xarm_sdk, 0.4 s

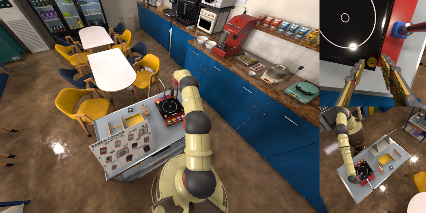R 776 -248 103, 0 0 -100, 94 34 0, 43. Base. Head -19 53. Camera 53 164 1013, 57 -20 -80, -33 -95 0
arm.set_servo_cartesian([776.3, -248.2, 102.8, -179.8, -0.1, 109.6])
arm.set_gripper_position(278)
base.move(0.0, 0.0, 0.0)
head.move(-19.0, 52.9)

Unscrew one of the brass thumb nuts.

arm.set_servo_cartesian([776.1, -248.1, 102.5, -179.8, -0.1, 55.4])
